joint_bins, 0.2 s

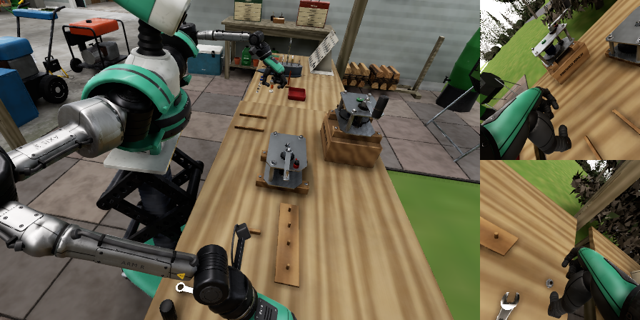R joints 76 115 -90 115 73 -35 27, 362 -545 903, 0 0 -100, 96 -29 0, 35, tips 15 12 113, 15 81 113, 6 43 74, -10 40 66, -21 39 60. L joints 77 97 -66 118 94 -57 1, 445 375 1023, 0 0 -100, -94 34 0, 21, tips 17 -22 107, 17 -72 108, 6 -44 74, -10 -40 66, -22 -39 59. Torso joints 260. Base. Camera 284 -702 1447, 2 78 -62, 100 1 5

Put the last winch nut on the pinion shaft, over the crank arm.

128 127 123 125 125 133 129 67 129 133 126 129 123 126 128 128 128 128 128 128 128 128 128 129 128 129 128 129 127 128 55 128 128 128 128 128 128 128 128 128 128 128 128 128 128 128 126 128 128 128
